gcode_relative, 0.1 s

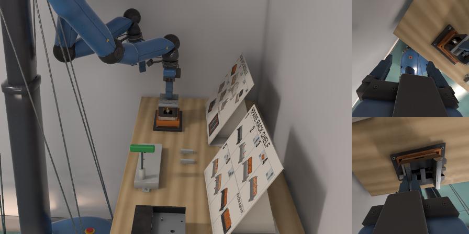R 442 195 975, 0 0 -100, 0 -100 0, 11. L 295 334 1051, 11 6 -99, 47 -88 0, 94. Base. Camera 499 -1695 1700, -1 92 -40, 100 3 4

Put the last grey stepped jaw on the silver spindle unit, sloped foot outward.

T1 G91 G1 X0.0 Y0.0 Z-0.5 A-0.1 B0.1 C0.0 S27.8
